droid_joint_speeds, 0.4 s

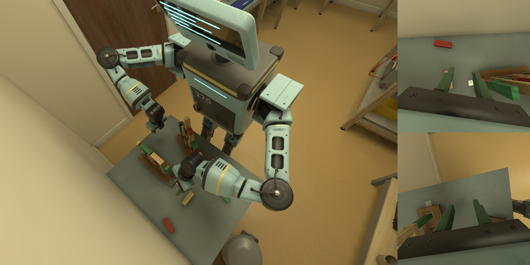R joints 111 42 -127 133 -105 77 1, 294 -235 111, 0 -25 -97, -100 -2 0, 44. L joints 94 36 -99 115 -129 69 71, 476 100 159, 48 -15 -87, -30 -95 0, 44. Torso joints 507. Base. Camera 534 324 1009, -36 -34 -87, -65 76 -3

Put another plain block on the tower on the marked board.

[0.00, 0.00, 0.00, 0.00, 0.00, 0.00, 0.00, 0.60, -0.44, 0.07, -0.18, 0.05, -0.65, 0.22, 0.85, 0.60, -0.001, 0.000, 0.000, 0.000]
